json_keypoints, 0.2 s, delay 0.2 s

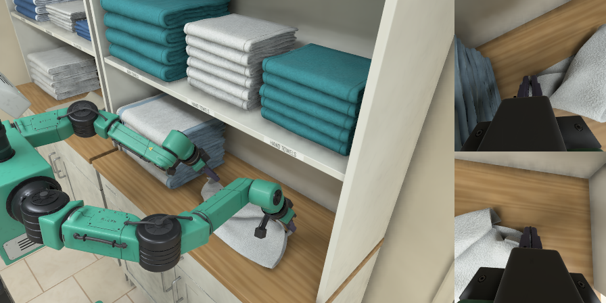R 626 -452 46, 53 -4 -84, 0 -100 4, 3. L 614 -132 64, 58 -11 -81, -32 -94 -10, 6. Camera -37 -865 810, 58 60 -55, 72 -69 0
{"right": {"points": [562.2, -448.2, 147.4, 626.4, -441.0, 45.6, 626.4, -463.9, 46.6]}, "left": {"points": [543.9, -119.2, 160.7, 609.5, -144.0, 62.5, 617.6, -119.9, 65.1]}}

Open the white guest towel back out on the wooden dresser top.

{"right": {"points": [532.9, -464.3, 191.5, 591.8, -453.7, 86.7, 592.1, -478.8, 87.3]}, "left": {"points": [517.2, -120.5, 199.2, 577.1, -144.8, 97.2, 586.4, -119.6, 100.2]}}
